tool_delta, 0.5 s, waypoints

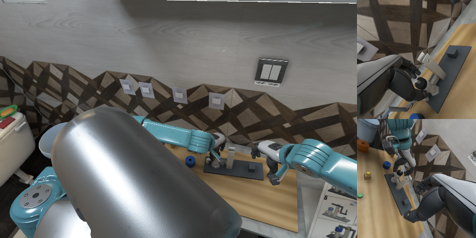R 221 631 351, 0 100 0, -29 0 96, 62, tips 15 11 124, 24 88 126, 6 88 125. L 88 733 475, 1 100 1, -57 1 -82, 45, tips 15 -16 125, 24 -76 126, 7 -75 125. Base. Camera 848, -7 73 68, 100 9 0

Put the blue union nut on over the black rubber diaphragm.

R577582528500501482501t500497500i500498499m500499500 L451530444499500508501t501500500i500499500m500499500 B500500500
